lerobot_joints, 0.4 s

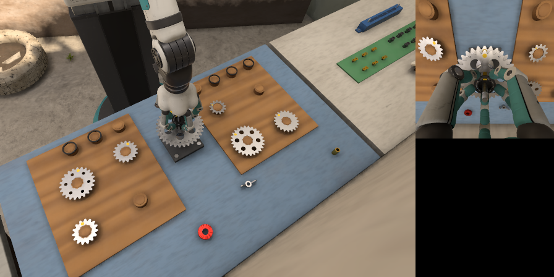R joints -13 37 110 0 33 -37, 546 109 136, 0 0 -100, 64 76 0, 39, tips 0 -28 146, 27 -8 147, 16 22 147, -16 23 147, -26 -8 147. Torso joints 805. Base. Camera 942 21 770, -43 20 -88, 33 94 5
{"j1.pos": -12.6, "j2.pos": 36.6, "j3.pos": 110.0, "j4.pos": -0.1, "j5.pos": 33.5, "j6.pos": -37.2, "grip.pos": 25, "thumb_x.pos": 0.0, "thumb_y.pos": -27.6, "thumb_z.pos": 146.4, "index_x.pos": 26.5, "index_y.pos": -8.5, "index_z.pos": 147.1, "middle_x.pos": 16.3, "middle_y.pos": 22.2, "middle_z.pos": 146.5, "ring_x.pos": -16.5, "ring_y.pos": 22.7, "ring_z.pos": 146.7, "little_x.pos": -26.3, "little_y.pos": -8.3, "little_z.pos": 146.6, "t1.pos": 805.0, "forward.pos": 0.0, "left.pos": 0.0, "turn_left.pos": 0.0}

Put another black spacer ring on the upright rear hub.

{"j1.pos": -12.6, "j2.pos": 38.1, "j3.pos": 109.8, "j4.pos": -0.1, "j5.pos": 32.2, "j6.pos": -37.2, "grip.pos": 16, "thumb_x.pos": 0.0, "thumb_y.pos": -24.6, "thumb_z.pos": 145.3, "index_x.pos": 21.5, "index_y.pos": -7.4, "index_z.pos": 145.1, "middle_x.pos": 14.2, "middle_y.pos": 19.5, "middle_z.pos": 145.5, "ring_x.pos": -13.0, "ring_y.pos": 17.2, "ring_z.pos": 144.7, "little_x.pos": -23.3, "little_y.pos": -6.4, "little_z.pos": 145.2, "t1.pos": 805.0, "forward.pos": -0.1, "left.pos": 0.0, "turn_left.pos": 0.0}
